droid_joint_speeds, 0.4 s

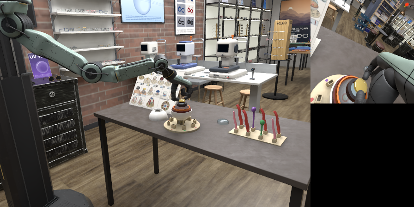R joints -29 50 52 15 -65 -23, 737 449 953, 2 4 -100, 63 77 5, 18, tips 22 30 129, 23 81 131, 8 54 78, -14 51 69. Torso joints 665. Base. Camera 1188 -699 1314, -46 84 -29, 88 47 -4

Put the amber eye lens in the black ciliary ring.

[0.00, -0.01, -0.07, 0.01, 0.07, -0.02, 0.98, 0.000, 0.000, 0.000, 0.000, 0.000, 0.000, 0.000, 0.000, 0.000, 0.000, 0.000, 0.000, 0.000, 0.000, 0.000, 0.000]
